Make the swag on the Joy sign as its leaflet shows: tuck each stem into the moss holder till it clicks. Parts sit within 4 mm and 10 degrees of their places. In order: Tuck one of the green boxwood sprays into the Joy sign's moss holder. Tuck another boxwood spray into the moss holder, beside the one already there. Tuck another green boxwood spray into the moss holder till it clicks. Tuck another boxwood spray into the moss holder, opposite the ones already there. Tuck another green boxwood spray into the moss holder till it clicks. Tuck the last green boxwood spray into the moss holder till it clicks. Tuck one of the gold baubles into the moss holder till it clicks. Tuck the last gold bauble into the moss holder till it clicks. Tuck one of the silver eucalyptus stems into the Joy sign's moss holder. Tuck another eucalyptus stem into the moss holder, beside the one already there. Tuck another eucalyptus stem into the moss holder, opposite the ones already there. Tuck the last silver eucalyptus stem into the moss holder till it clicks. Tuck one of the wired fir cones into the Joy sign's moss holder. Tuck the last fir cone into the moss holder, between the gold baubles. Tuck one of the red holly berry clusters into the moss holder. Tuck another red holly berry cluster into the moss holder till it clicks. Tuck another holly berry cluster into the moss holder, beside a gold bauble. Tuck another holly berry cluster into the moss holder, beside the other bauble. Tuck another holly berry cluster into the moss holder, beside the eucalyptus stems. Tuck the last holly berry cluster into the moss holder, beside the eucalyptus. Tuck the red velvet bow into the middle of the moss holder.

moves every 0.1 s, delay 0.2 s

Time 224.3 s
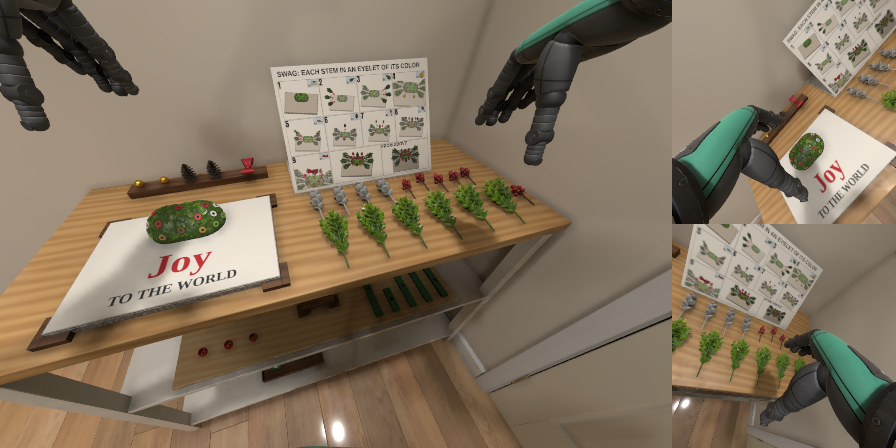C544 R555529322501600500502500600096t515488623i521606624m504606625r487607622l472604602e608539269 L431517317500600499499499400096t515512623i521394624m504394625r487393622l472396602e385532262 E502528

hold
R502496504t500506501i500494501m500494500r500494500l500496502e502495499
R504489510501499500500t500511501i500489501m500488500r500488500l500491504e502488499
R508482519502496500500t500511501i500488501m500488500r500488500e504480497
R511476527504493501500t500512500i500488500m500488500r500488500e506474494 L500499499
R514473533505492501500t500512500i500489500m500488500r500488500l501495503e502475497
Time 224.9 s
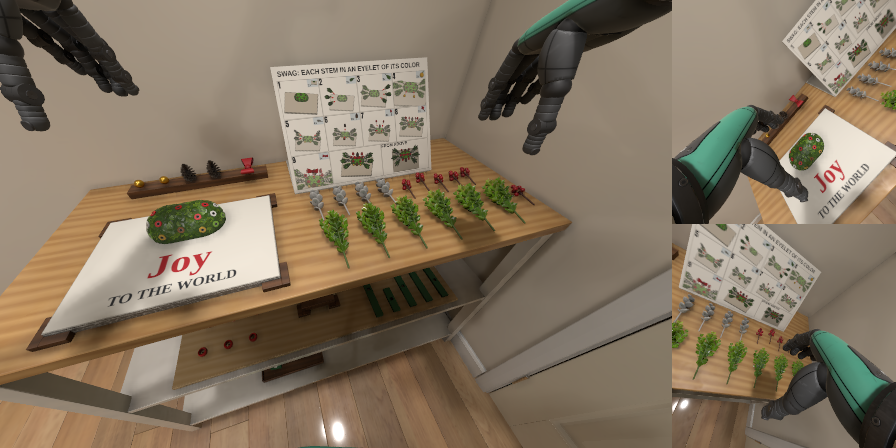C544 R556525326501600501499499600082t515498624i521595626m504596625r488596622l472597606e609535269 L431517317500600499499499400096t515512623i521394624m504394625r487393622l472396602e385532262 E502528

R515472535505492501500t500512500i500489500m500488500r500488500l501490503
R513475532505493501500t500512500i500489500m500488500r500488500l500485503
R510481527504494500500t500511500i500489500m500488500r500488500l500485501
R507487517t500510500i500488500m500488500r500488500l500488500
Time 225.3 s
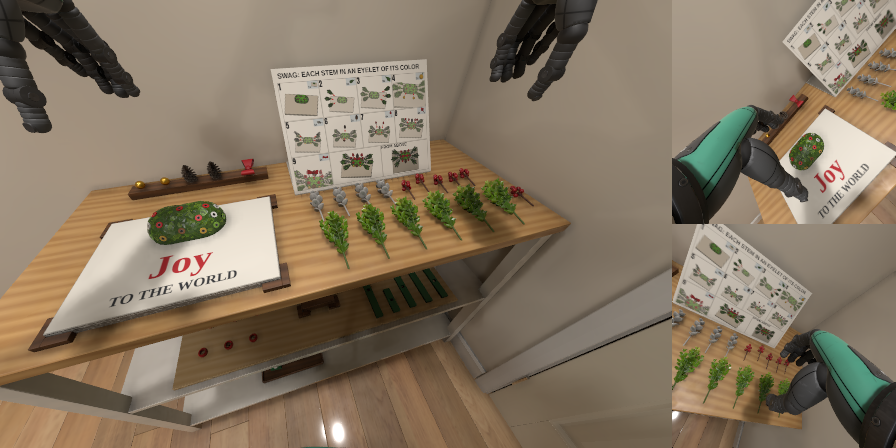C544 R562513342499600507487493599050t515514624i521579626m504579625r488579622l472583610e607527270 L431517317500600499499499400096t515512623i521394624m504394625r487393622l472396602e385532262 E502528

R503494507t500509500i500488500m500488500r500489500l500489500
Rt500509500i500494500m500495500r500495500l500496500
Rt500499500m500499500r500496500l500495500
Rt501510498i500493498m500496499
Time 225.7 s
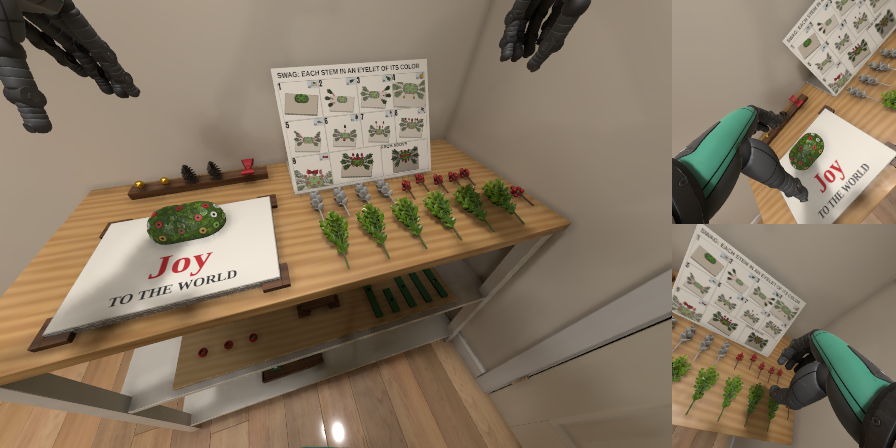C544 R563511345499600508485492599027t515525625i521567626m504567625r488567622l472571609e605525272 L431517317500600499499499400096t515512623i521394624m504394625r487393622l472396602e385532262 E502528

Rt500503500i500498500m500498500l500497500 B502499504
Rt501510498i500495499m500497499 B508497516
Rt499499501i500502501m500501501 B516494532
Ri500502500 B524492547
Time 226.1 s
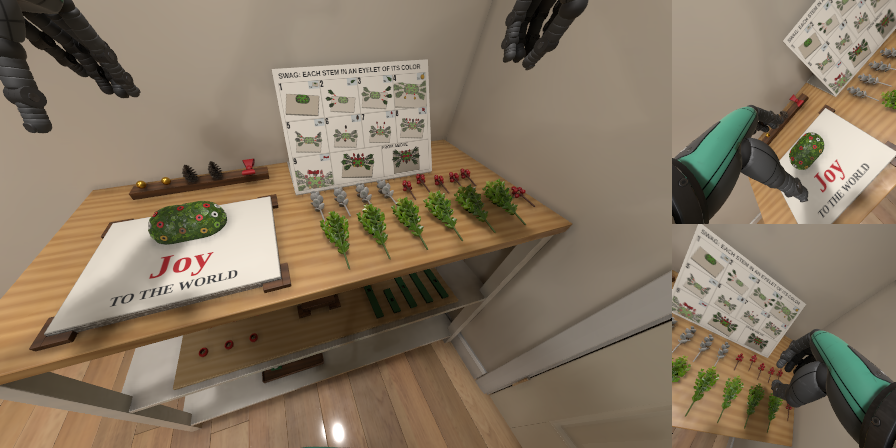C544 R563511345499600509485491598019t516530624i521563625m504565625r488566622l472568609e605526272 L431517317500600500499500400096t515512623i521394624m504394625r487393622l472396602e385532263 E502528

Rm500501500 B529490557
B532489563
B532490564
B530491558
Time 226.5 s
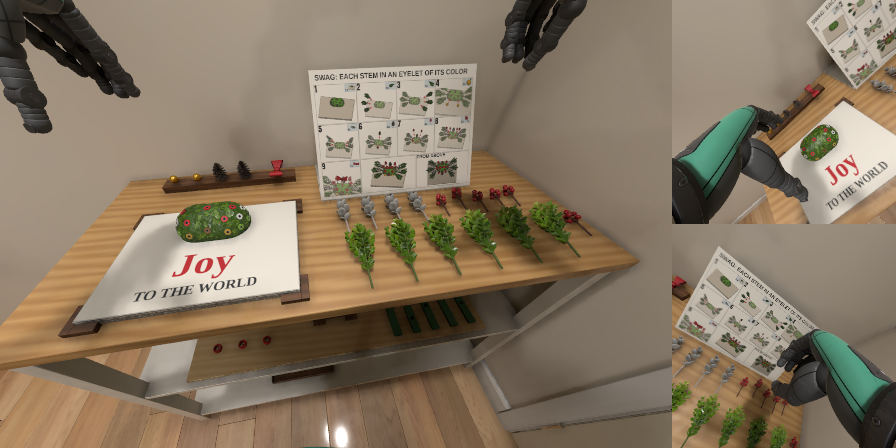C544 R563511345499600508485492599022t515529625i521565625m504566625r488566622l472568609e606525267 L431517317500600499499499400096t515512623i521394624m504394625r487393622l472396602e386532263 E502528

B524492547
B516494533
B508497516
hold
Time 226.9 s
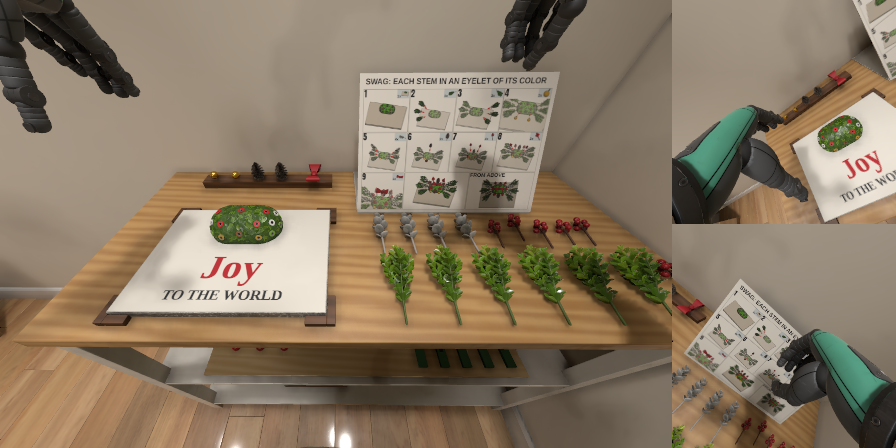C544 R563511345499600508485492599022t515529625i521565625m504566625r488566622l472568609e605525271 L431517317500600499499499400096t515512623i521394624m504394625r487393622l472396602e385532261 E502528

hold
hold
hold
hold
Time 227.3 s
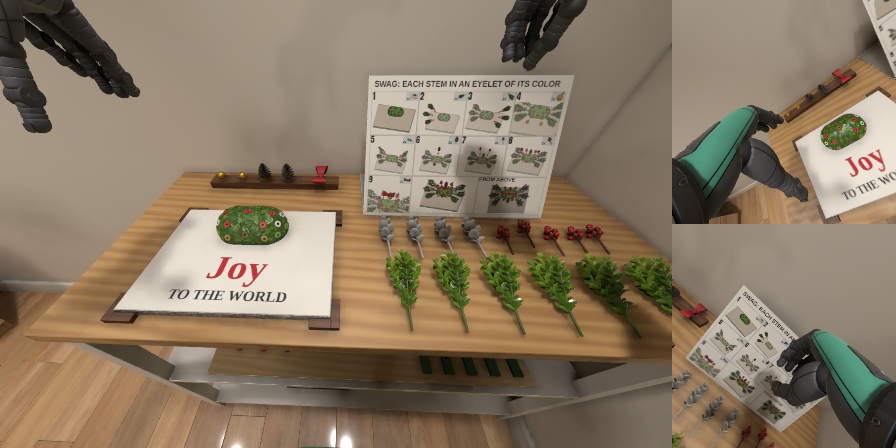C544 R563511345499600509485491599022t515529625i521565625m504566625r488566622l472568609e605525272 L431517317500600499499499400096t515512623i521394624m504394625r487393622l472396602e385532263 E502528

Lr500501500
Li501500500m501500500r500518501l500506503
Li502500500r500547490l503533506
Li502500500m502500500r502562461l507560489
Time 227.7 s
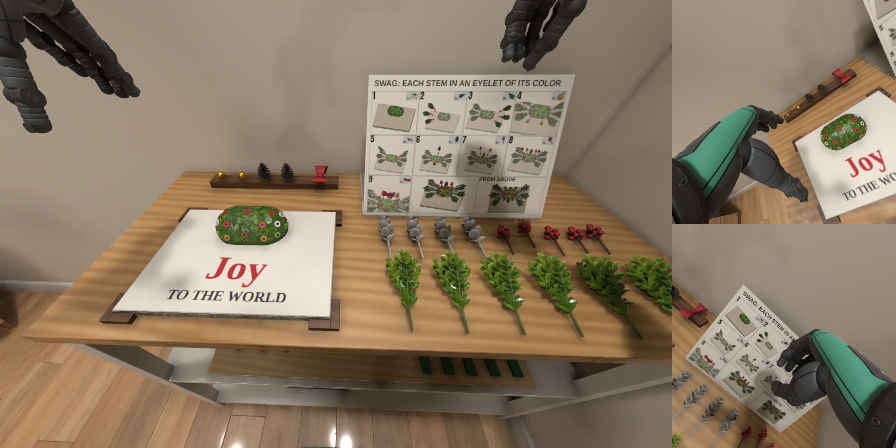C544 R563511345499600509485491599022t515529625i521565625m504566625r488566622l472568609e605525272 L431517317500600499499499400096t515512623i522395624m504394625r487405623l472400605e385532262 E502528

Lr503543450l507556460
Lr502517458l502529455
Ll501505470
Ll500499491
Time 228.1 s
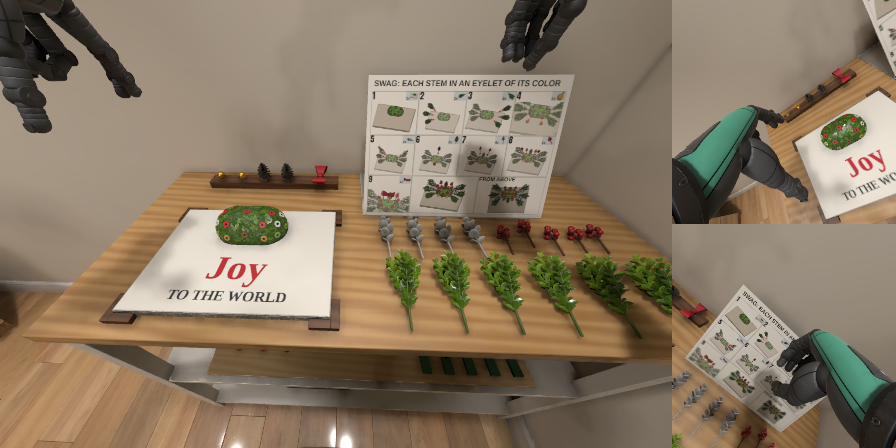C544 R563511345499600509485491599022t515529625i521565625m504566625r488566622l472568609e605525272 L431517317500600499499499400096t515512623i523394624m506394625r490459573l478463571e385532262 E502528

L501499500t500498501i501505501m500502500r500500498l501499496
L508498498500501500500t500495501i500508501m500505500r500500499
L518497497500502500500t500496501i500507501m500505500e505492506
L529503496500506500500t500494501m500505500e502489502
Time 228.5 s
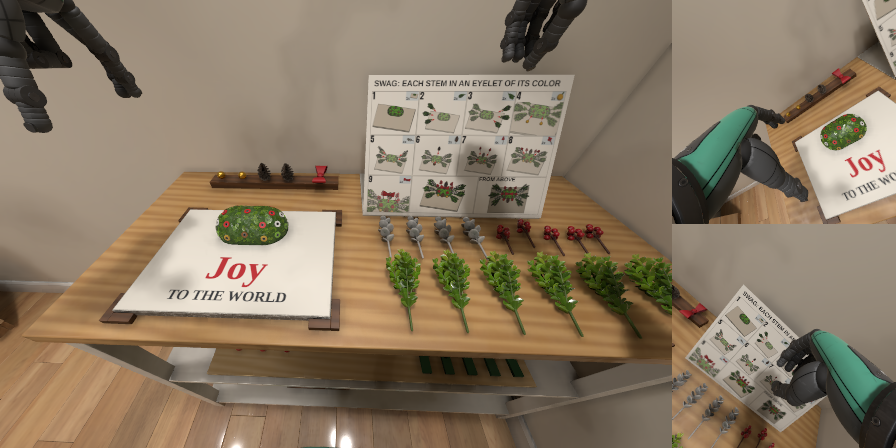C544 R563511345499600509485491599022t515529625i521565625m504566625r488566622l472568609e605525272 L432517317500600499498499400096t515510624i524400625m506396625r490460567l479461560e386532263 E502528

L537510494500511500500t500496501i501500500m501500500e499489498
L540516494500516501500t500491502i500503501m500503501r500500499l500500499e498491497
L540517494500519500500t500499500i500501500m500502500r500500499l500501500e500496500
L539518494500520500500t500497500i500502500m500503500e503503505
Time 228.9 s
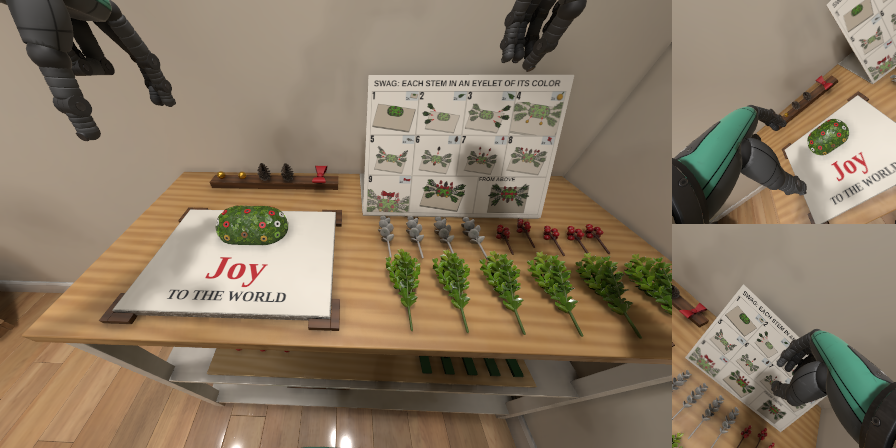C544 R563511345499600509485491599022t515529625i521565625m504566625r488566622l472568609e605525272 L446520316499600499484499401087t515503625i524403626m507400625r490460566l479461560e386527263 E502528

L538519494500520500500t500488501i500506501m500507500r500500498l500500498
L538519494500520500500t500502500i500499500m500501500r500500501l500499500
L539519494500520499500t500505499i500497499r500500501l500500501
L539519494500520499500
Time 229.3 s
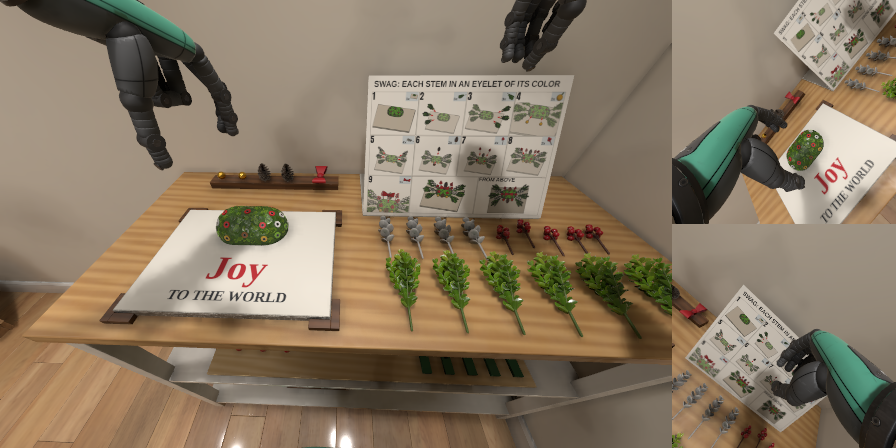C544 R563511345499600509485491599022t515529625i521565625m504566625r488566622l472568609e605525272 L463528314498600500457499410075t515496626i524407627m506405626r490460565l478461558e389529267 E502528

L538519494501520500500
L538519494501519500500
L538519494500519500500
L538518495500520500500
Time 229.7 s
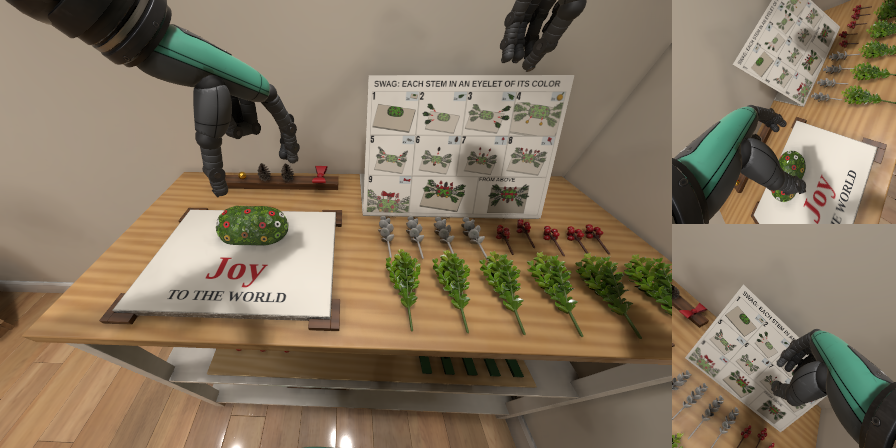C544 R563511345499600509485491599022t515529625i521565625m504566625r488566622l472568609e605525272 L481537311498600501430499428086t515504625i524403625m506403625r490460566l478461560e395534274 E502528

L538519495501520499500
L538519494501519499500
L537519494500519500500
L537519494500519500500
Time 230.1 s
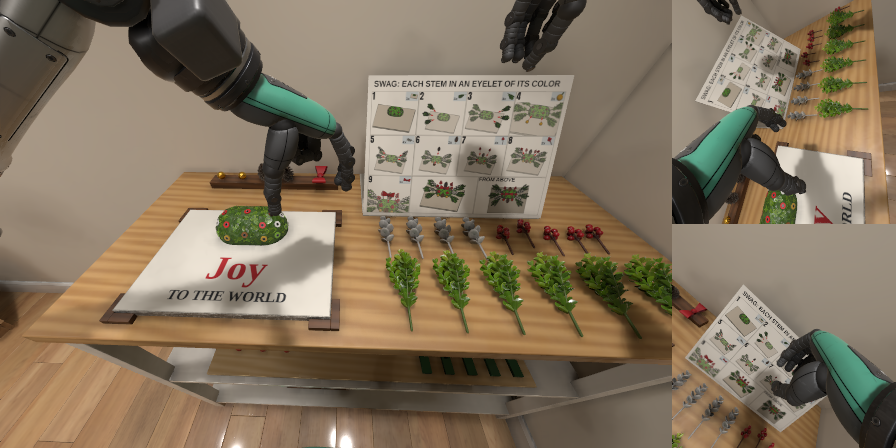C544 R563511345499600509485491599022t515529625i521565625m504566625r488566622l472568609e605525272 L495544309498600502415500448086t515504625i524403625m506403625r490460566l478461560e405539281 E502528

L537520494501520500500
L537521494501520499500
L536522495501519499500
L535526495501519499500
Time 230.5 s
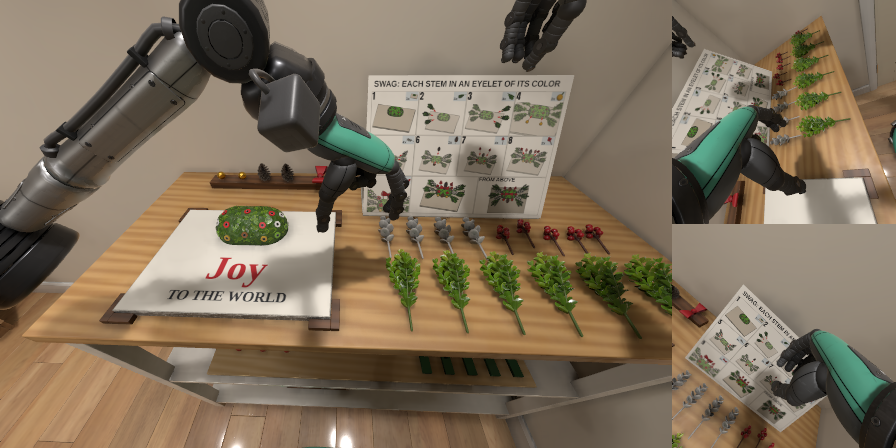C544 R563511345499600509485491599022t515529625i521565625m504566625r488566622l472568609e605525272 L511553307499600503403499475086t515504625i524403625m506403625r490460566l478461560e416544287 E502528

L533530495501518500500
L527533496500514500500
L519534497500508499500
L510530499500503499500
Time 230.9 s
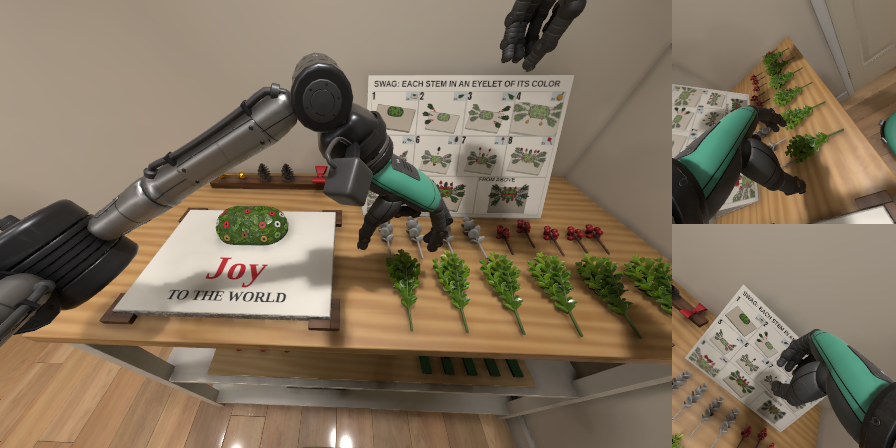C544 R563511345499600509485491599022t515529625i521565625m504566625r488566622l472568609e605525272 L525567306499600503400499501086t515504625i524403625m506403625r490460566l478461560e426550289 E502528

L503522500
L500512500
L500504499
hold
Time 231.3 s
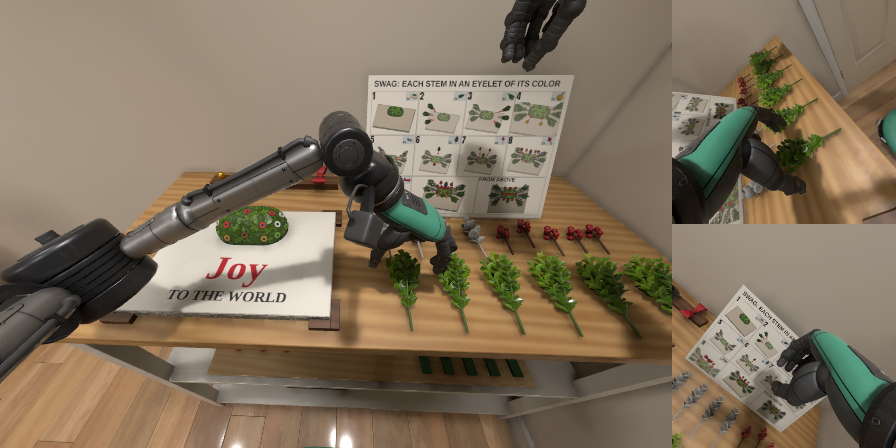C544 R563511345499600509485491599022t515529625i521565625m504566625r488566622l472568609e605525272 L527575306500600503400500502086t515504625i524403625m506403625r490460566l478461560e427555288 E502528

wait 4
L499499500
hold
hold
hold
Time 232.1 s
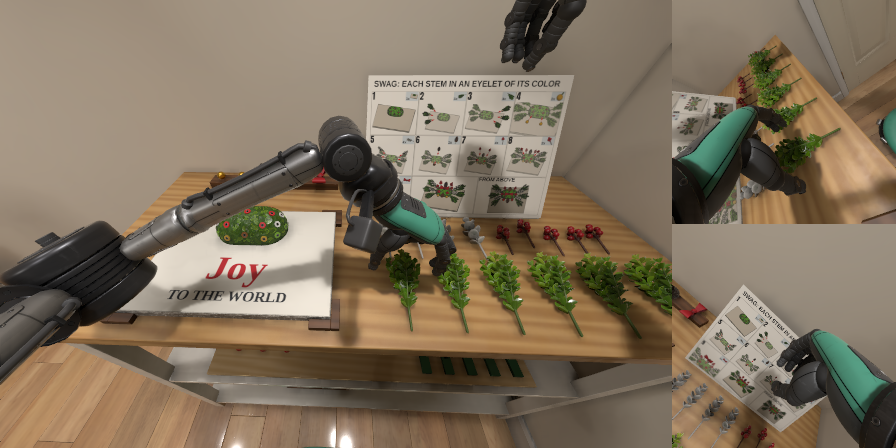C544 R563511345499600509485491599022t515529625i521565625m504566625r488566622l472568609e605525272 L527575306500600503400500502086t515504625i524403625m506403625r490460566l478461560e427555288 E502528

L500508499
L500516499501501500500
L500521499
L500520500
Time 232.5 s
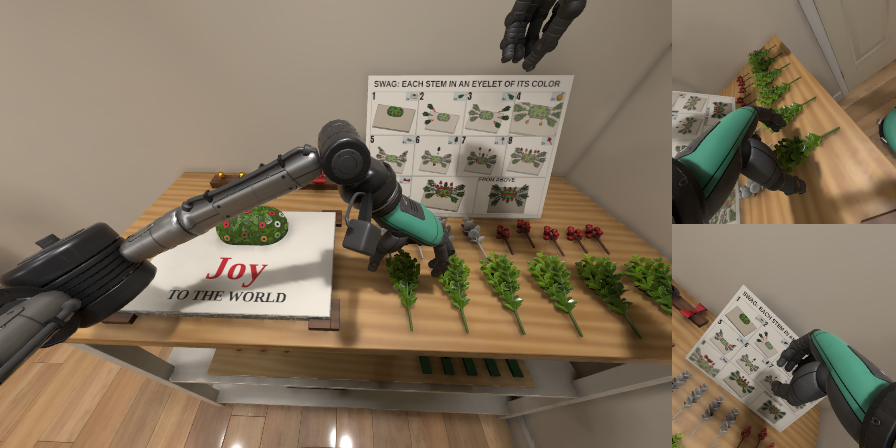C544 R563511345499600509485491599022t515529625i521565625m504566625r488566622l472568609e605525272 L527580306500600504400500503086t515504625i524403625m506403625r490460566l478461560e427557287 E502528

L500516500
L500510500
L500507499
Lr500500502
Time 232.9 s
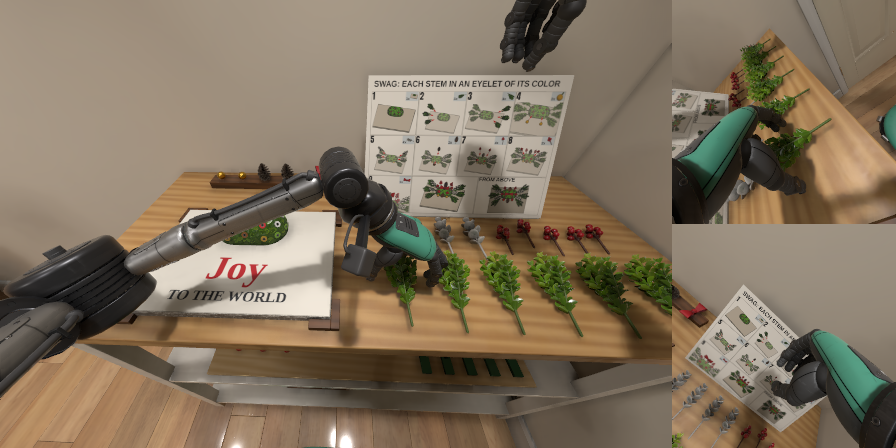C544 R563511345499600509485491599022t515529625i521565625m504566625r488566622l472568609e605525272 L527584306500600504400500503086t515504625i524403625m506403625r490460564l478461560e426559286 E502528

L499505500499500500500t500496500i500506500m500505500
L499505500
Lt500496500i500506500m500505500
R500499500 Lt500496500i500506500m500505500
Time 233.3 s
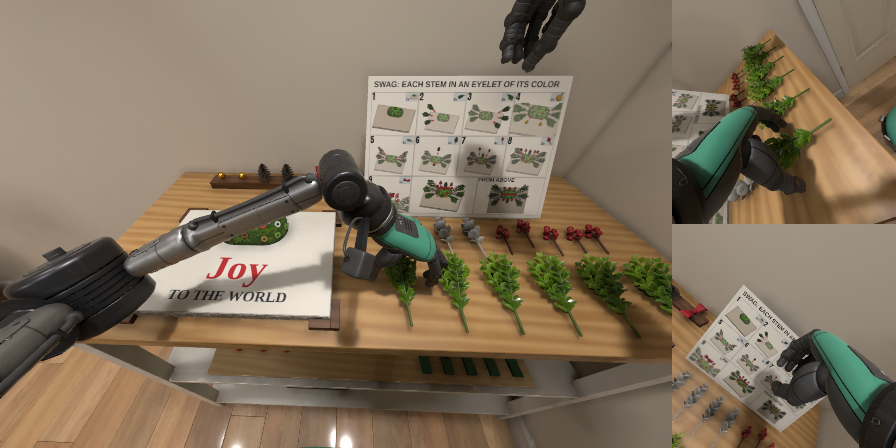C544 R563511345499600509485491599022t515529625i521565625m504566625r488566622l472568609e605526272 L527584306501600505400501503078t515501625i524408625m506407625r490460564l478461560e426560286 E502528

Lt500496500i500506500m500505500
Lt500496500i500506500m500505500
Lt500496500i500506500m500505500
Lt500496500i500506500m500505500
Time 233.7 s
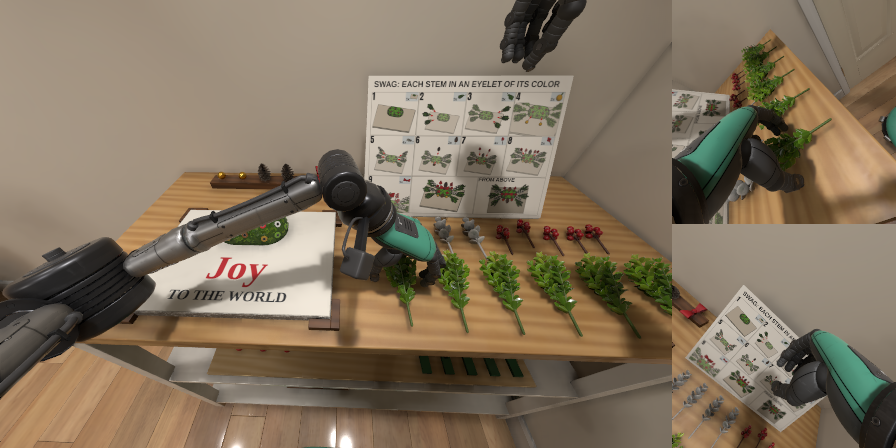C544 R563511345499600509485491599022t515529625i521565625m504566625r488566622l472568609e605525272 L527584306501600505400501503068t515496625i524415625m506413626r490460564l478461560e426560286 E502528

Lt500496500i500505500m500505500
Lt500496500i500505500m500505500
Lt500496500i500505500m500505500
Lt500496500i500505500m500501500
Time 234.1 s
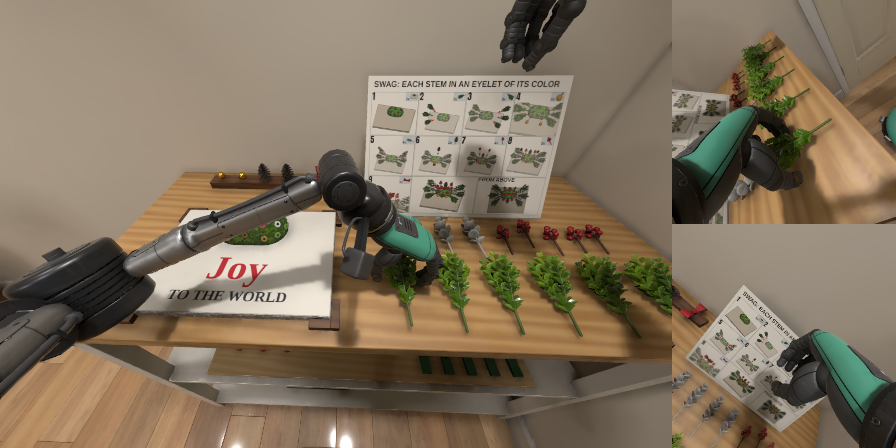C544 R563511345499600509485491599022t515529625i521565625m504566625r488566622l472568609e605525272 L527584306501600505400501503056t515491625i524422625m506419626r490460564l478461560e426560286 E502528

Lt500496500i500499500
Lt500496500
Lt500495500
Lt500495500
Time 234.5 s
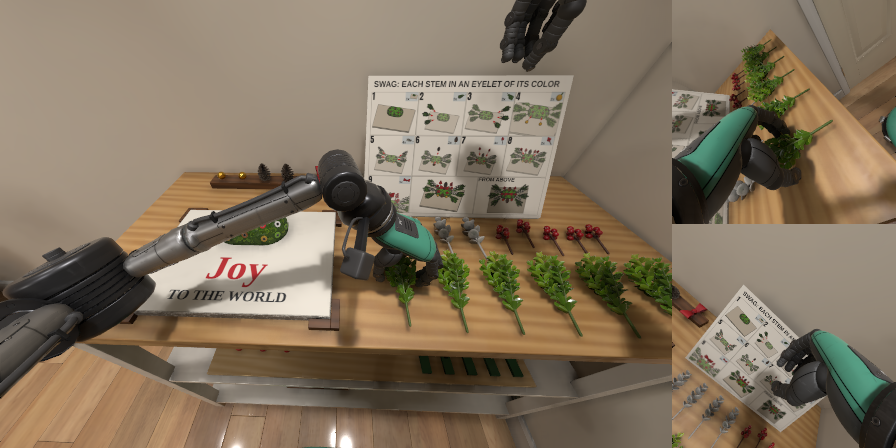C544 R563511345499600509485491599022t515529625i521565625m504566625r488566622l472568609e605525272 L527584306501600505400501503051t515487625i524422625m506419626r490460564l478461560e426560286 E502528

Lt500495500
Lt499500500
L499504500t500495499i500503500m500504499r500500502l501500499
L499501500t500488498i499506499m500507498r500499499l501500497
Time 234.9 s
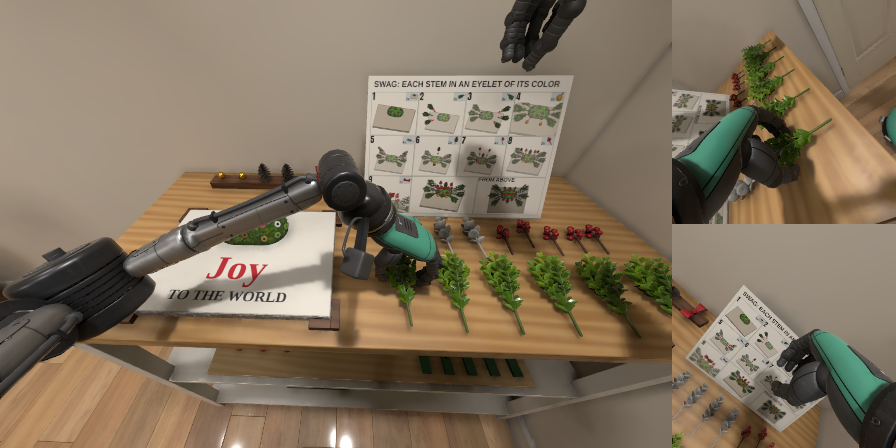C544 R563511345499600509485491599022t515529625i521565625m504566625r488566622l472568609e605525272 L527584306501600505400501503048t515483625i524421625m506419626r490460564l478461560e426560286 E502528

L499496500t501483497i499509499m500509498r500500497
L500489499m500509498r500500497l501500497
L500482499t501483497i499508499m500510498r500500497l501499497
L500478499r500500497
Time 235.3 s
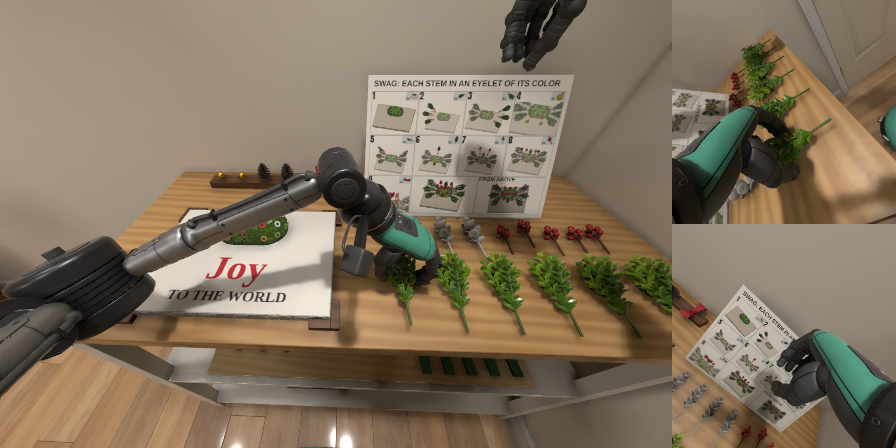C544 R563511345499600508485491599022t515529625i521565625m504566625r488566622l472568609e605525272 L527583306501600504400500503045t515482624i524424625m506420625r490460561l479461557e426559286 E502528

L500479500l500500498
L500483500r500499497l500500498
L500489500
hold
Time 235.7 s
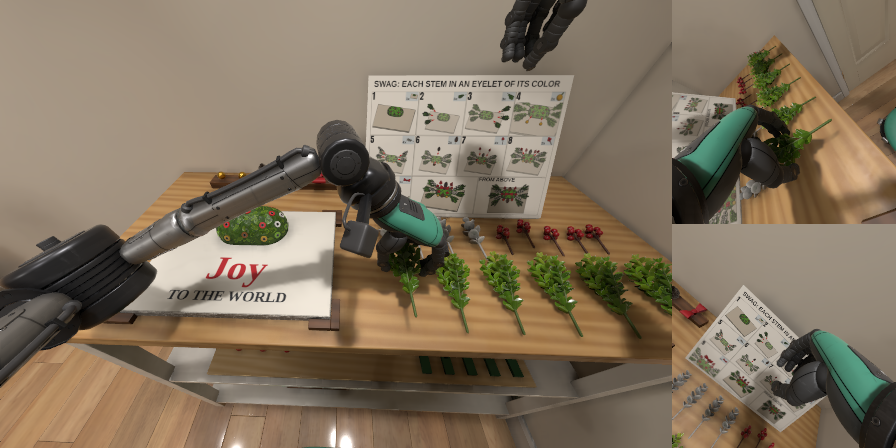C544 R563511345499600509485491599022t515529625i521565625m504566625r488566622l472568609e605525272 L527574306501600504400501503045t515482624i523424625m507421625r490459558l479461554e427555288 E502528

Li500508499r499499499l500499498
hold
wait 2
L490498500500498500500r500499499l500499499
L480497501501496501500e481496496
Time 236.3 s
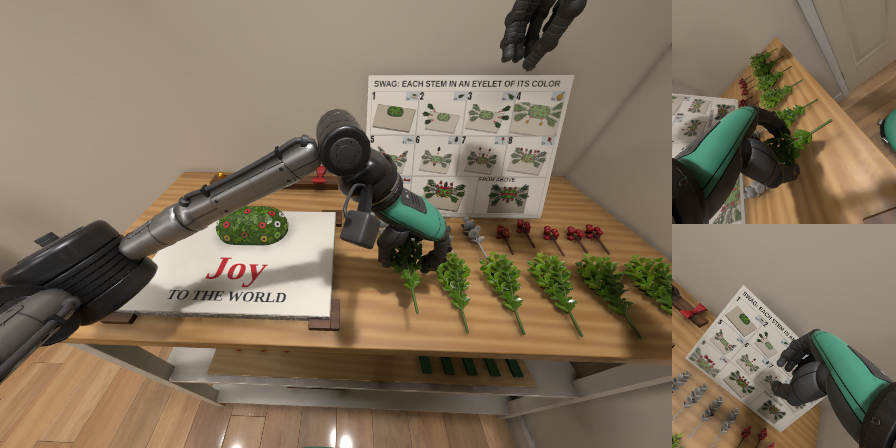C544 R563511345499600509485491599022t515529625i521565625m504566625r488566622l472568609e605525272 L527573306501600504400501503045t515482624i524424625m507421625r490458556l478460551e427555288 E502528

L471498501501491501500e472495492
L467499502501485502500
L468499502501481502500
L472500501501481502500
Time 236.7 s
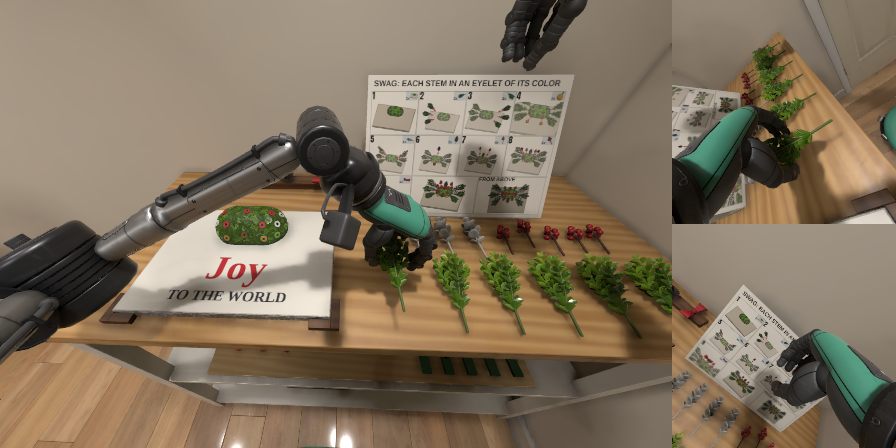C544 R563511345499600509485491599022t515529625i521565625m504566625r488566622l472568609e605525272 L516573306499600505401499490045t515482624i524424625m507421625r490457556l478459551e417553285 E502528

L474500501501481503500
L474500502501480503500
L474500502500480503500
L474500502500480503500
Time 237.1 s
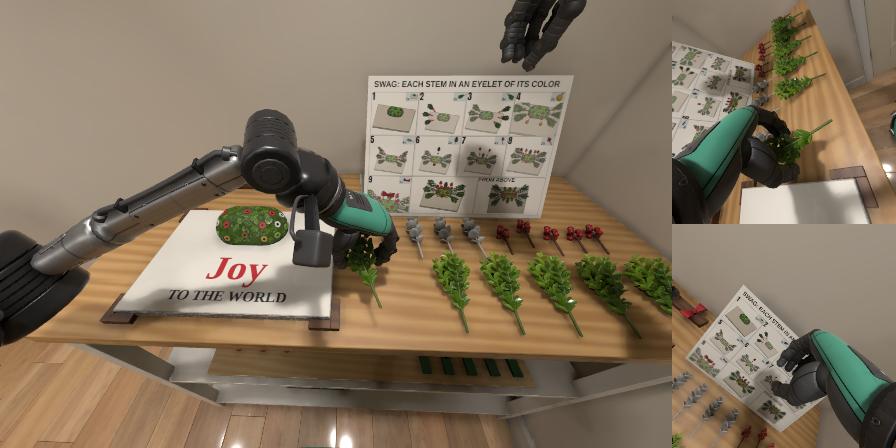C544 R563511345499600509485491599022t515529625i521565625m504566625r488566622l472568609e605525272 L504573307494600506408496462045t515482624i524424625m507421625r490457556l478459551e408552280 E502528

L474500502500481503500
L474500502500481503500
L474500502500480503500
L474500502500480503500
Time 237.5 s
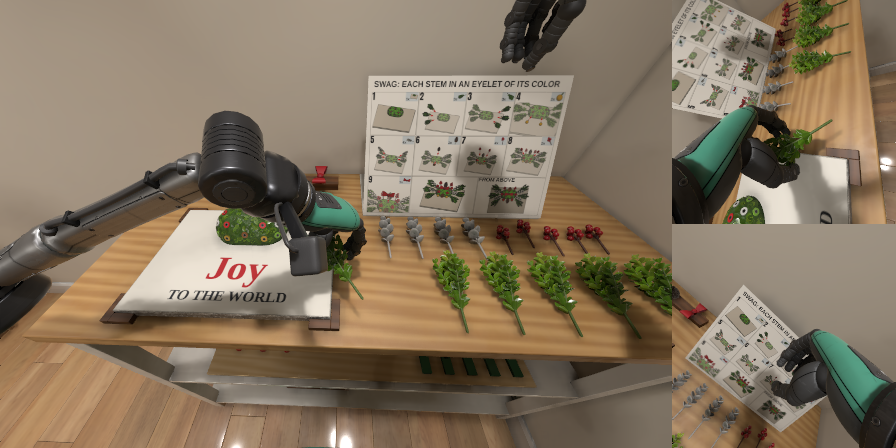C544 R563511345499600509485491599022t515529625i521565625m504566625r488566622l472568609e605525272 L493573307488599503422493438044t515482624i524424625m507421625r490457556l478459551e401551276 E502528

L473500502499481503500
L473500502499481503500
L474500502499480504500
L474500502499480504500e492493495
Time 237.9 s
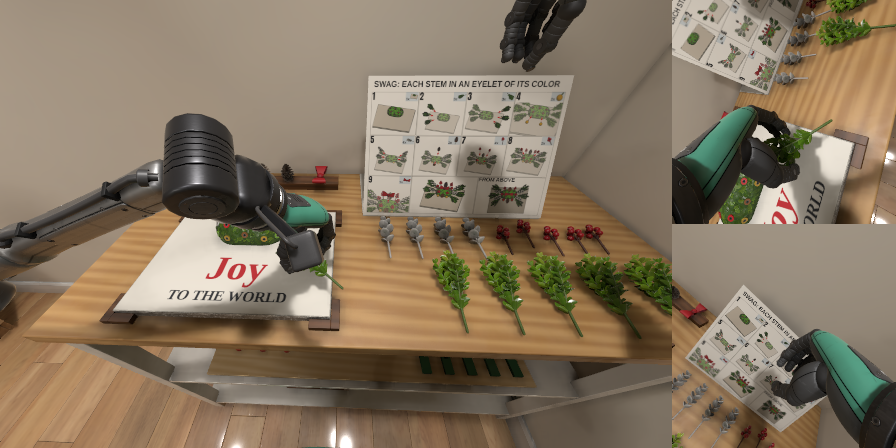C544 R563511345499600509485491599022t515529625i521565625m504566625r488566622l472568609e605525272 L482573308485599498443490418044t515482624i524424625m507421625r490457556l478459551e396549272 E502528

L474501502499481503500m499508499e490493493
L473500503499481503500
L473500503498480503500
L474500503498480502500
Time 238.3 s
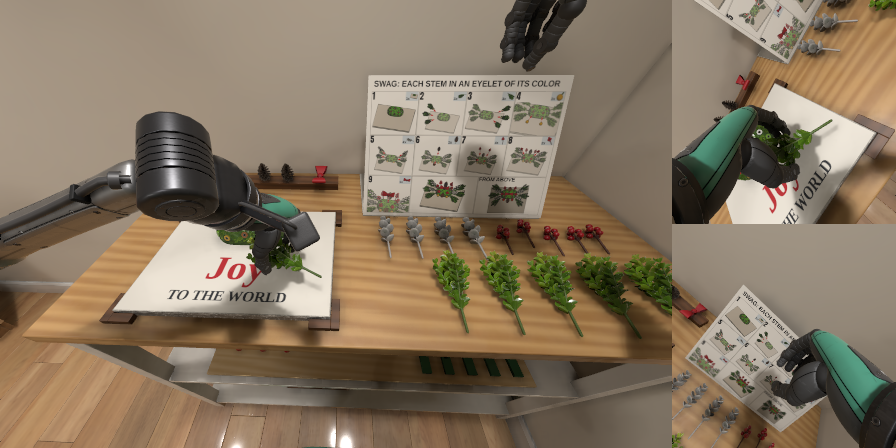C544 R563511345499600509485491599022t515529625i521565625m504566625r488566622l472568609e605525272 L472573308482598493466487407045t515482624i524424625m506421625r490457556l478459551e392546269 E502528

L473500502498480502500
L473500502498481502500
L473500503498481503500e492493493
L473501503497480502500e492487493
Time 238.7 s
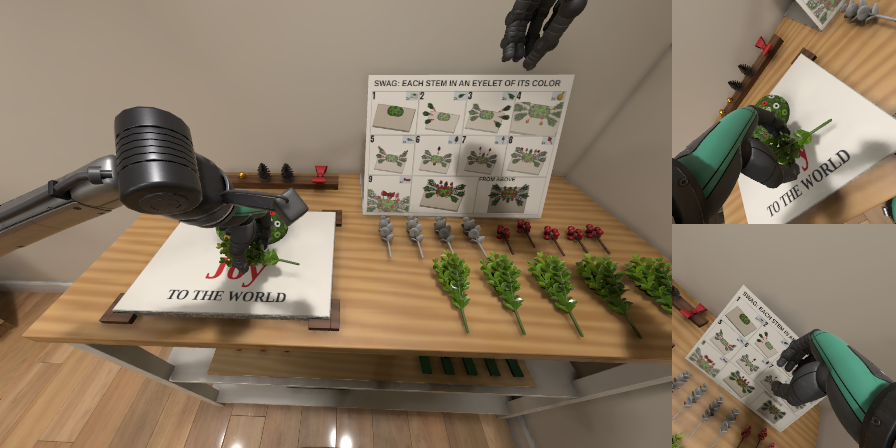C544 R563511345499600509485491599022t515529625i521565625m504566625r488566622l472568609e605525272 L459573309483597484498483401045t515482624i524424625m506421625r490457556l478459551e389545266 E502528

L473500503497480502500e492489493
L473500502497481502500e492490492
L473500502498481502500e493489492
L472500503498480501500e493491491
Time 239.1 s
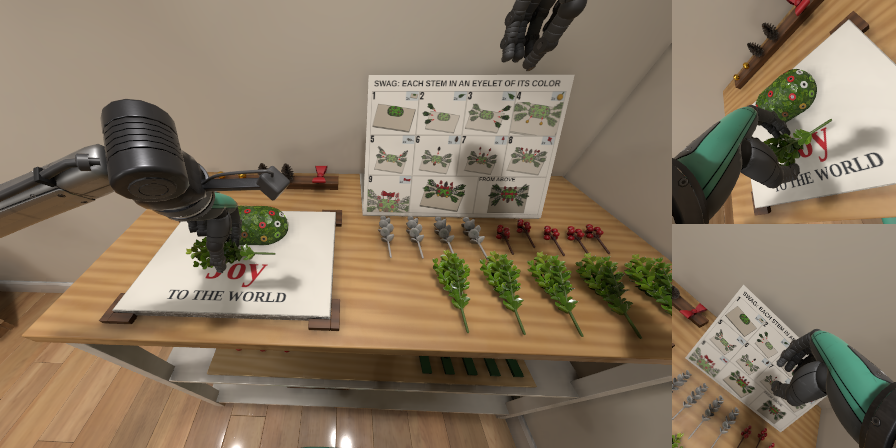C544 R563511345499600509485491599022t515529625i521565625m504566625r488566622l472568609e605525272 L449573310486596477523480405045t515482624i524424625m506421625r490457556l478459551e386541263 E502528

L472500503497480501500e493491491
L472500503497481501500e493491491
L471501503497481501500e494494491
L468502504497481500500
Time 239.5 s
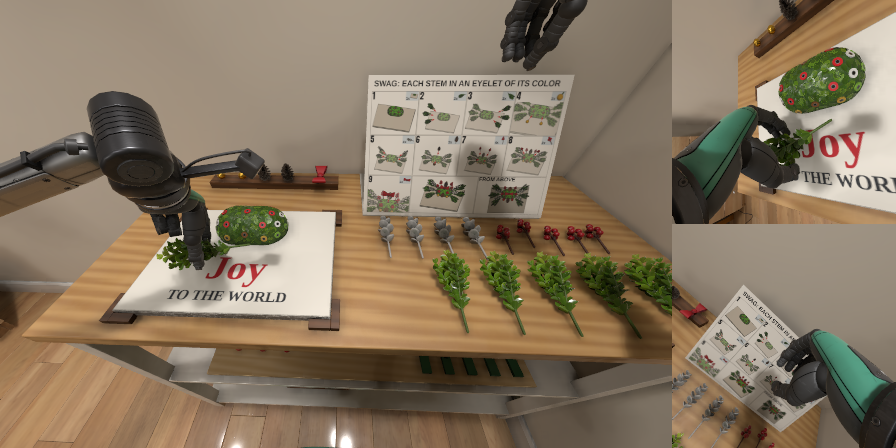C544 R563511345499600509485491599022t515529625i521565625m504566625r488566622l472568609e605525272 L438574311492595470549477416044t515482624i524424625m506421625r490457556l478459551e383537259 E502528

L465501505498485500500
L465503506499490500500
L479504509500495501500
L495505510
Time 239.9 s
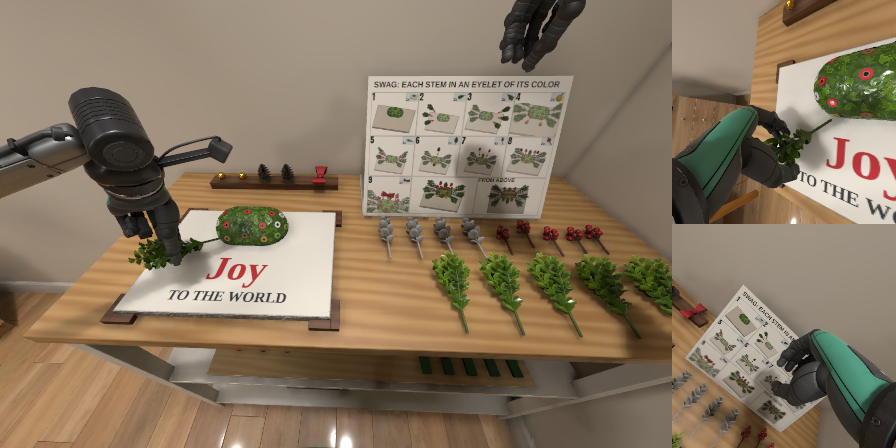C544 R563511345499600509485491599022t515529625i521565625m504566625r488566622l472568609e605526272 L424574312500594465568475431044t515482624i524424625m506421625r490457556l478459551e380536253 E502528

L504503507
L503501502500500500500
hold
hold
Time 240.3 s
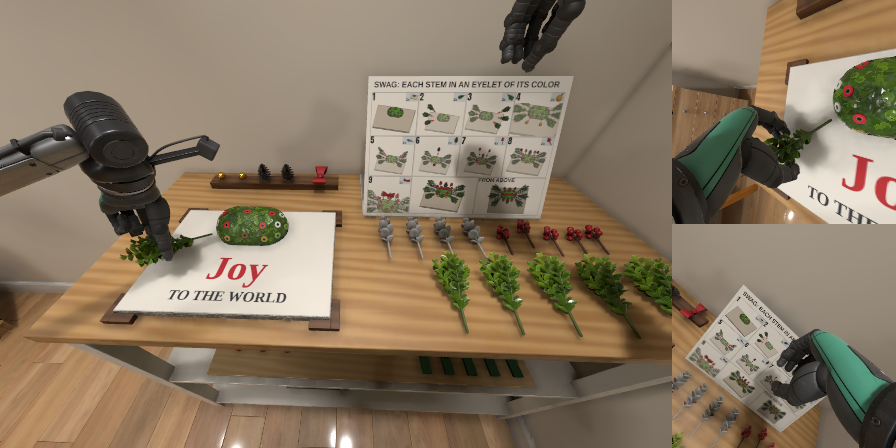C544 R563511345499600508485491599022t515529625i521565625m504566625r488566622l472568609e605525272 L421576315500594465570475433044t515482624i524424625m506421625r490457556l478459551e381537255 E502528

hold
L500500500
hold
hold
L502503498502499498500
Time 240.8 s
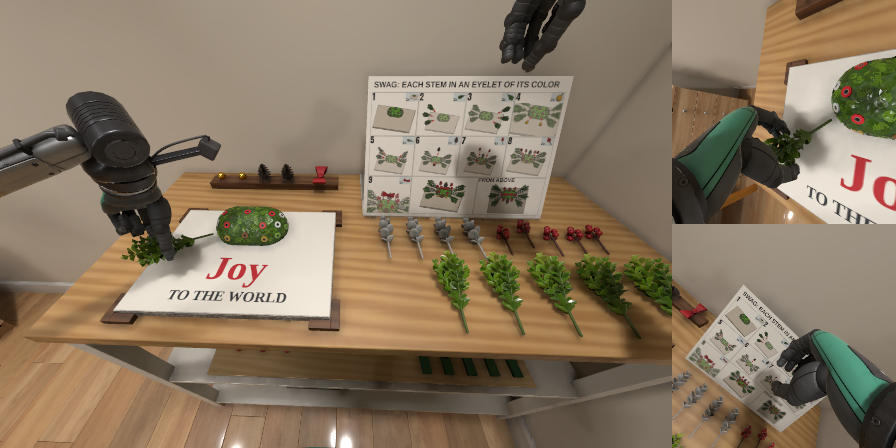C544 R563511345499600509485491599022t515529625i521565625m504566625r488566622l472568609e605525272 L421576315501594465570475433044t515482624i524424625m506421625r490457556l478459551e381537255 E502528

L504506498504499496500
L504505499503499497500
L503502500
L503500501
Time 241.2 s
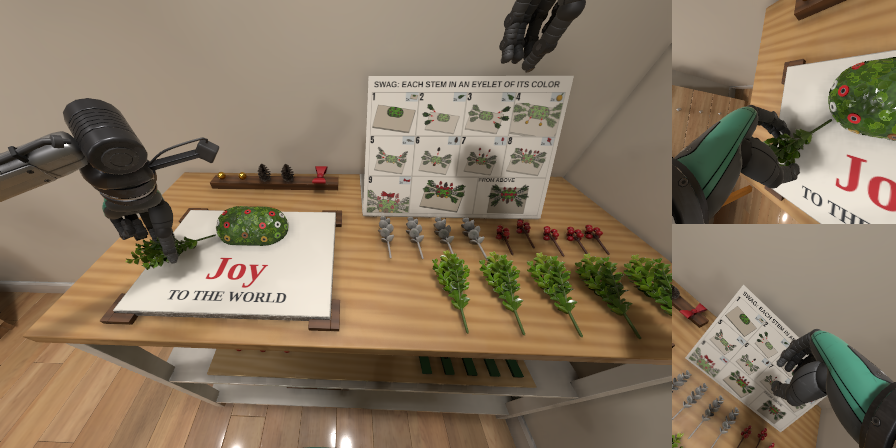C544 R563511345499600509485491599022t515529625i521565625m504566625r488566622l472568609e605526272 L423578315504595469570475433044t515482624i524424625m506421625r490457556l478459551e380537253 E502528

L502500502
L502500503
L503500503
L504501503
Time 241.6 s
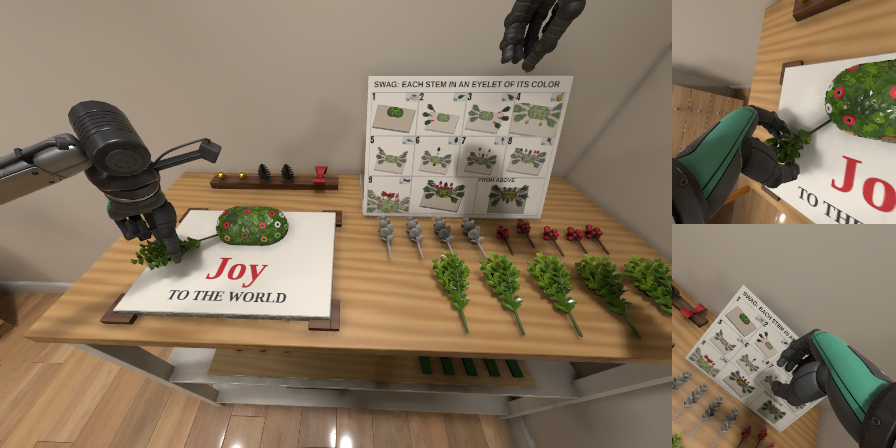C544 R563511345499600509485491599022t515529625i521565625m504566625r488566622l472568609e605525272 L424578316504595469570475433044t515482624i524424625m506421625r490457556l478459551e380538254 E502528

L505501504
L505501504
L504501503
L503501503
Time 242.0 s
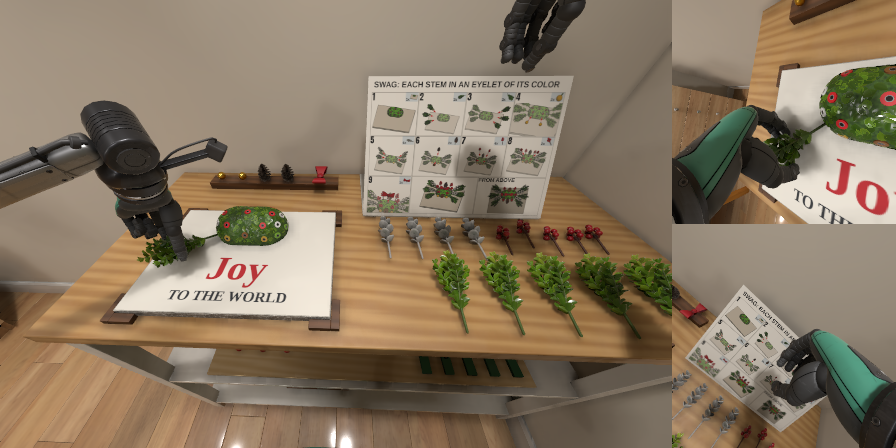C544 R563511345499600509485491599022t515529625i521565625m504566625r488566622l472568609e605525272 L426579317504595469570475433044t515482624i524424625m506421625r490457556l478459551e382538256 E502528

L503500502
Lt503482497i499508499
hold
hold
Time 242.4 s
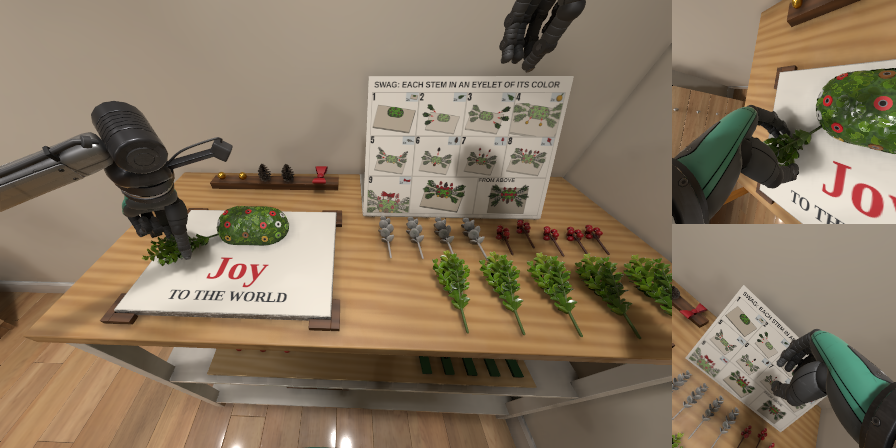C544 R563511345499600509485491599022t515529625i521565625m504566625r488566622l472568609e605525272 L426579318504595469570475433044t515481624i524424625m506420626r490457556l478459551e382539257 E502528

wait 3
L500499499t502488498i499506499m500507499
Lt501496500i500502500m500502500
Lt500501500i500499500m500499500
Lt500501500i500499500m500499500
Lt500502500i500498500m500498500
Lt500502500i500498500m500498500
Lt500503500i500497500m500497500
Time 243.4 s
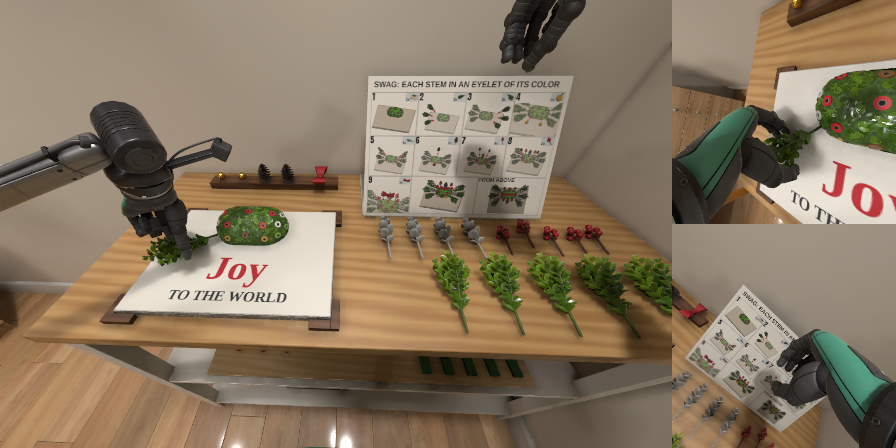C544 R563511345499600509485491599022t515529625i521565625m504566625r488566622l472568609e605525272 L426579318504595469570475433048t515483625i524421625m506418626r490457556l478459551e382539257 E502528

Lt500503500
Li500499500
Lt500503500m500501500r500502504l500501503
Lt500504500i500498500m500500499r500501503
L500499500t500509500i500492500m500495499r500502507l501502506
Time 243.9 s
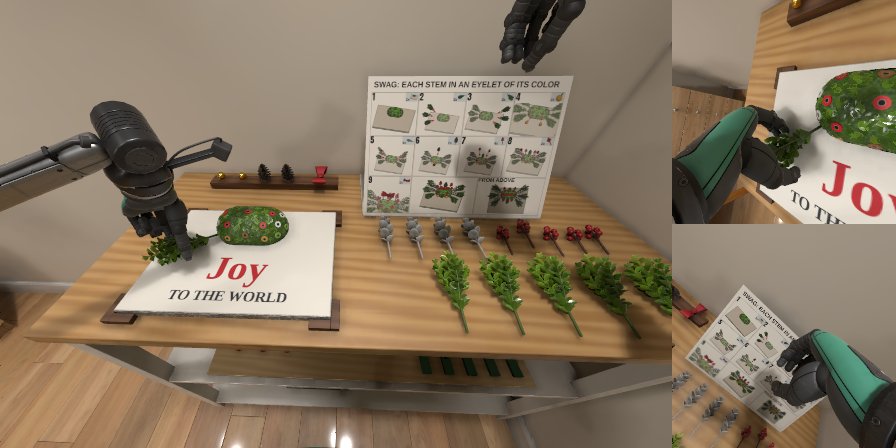C544 R563511345499600509485491599022t515529625i521565625m504566625r488566622l472568609e605525272 L426579318504595469570475433055t515487625i524419625m506415626r490458558l478459552e382539257 E502528

L500497501t500511500i500489500m500491500r500501504l501501503
L500494502m500493500
L500490503r500500502l500500502
L499485504l500500503
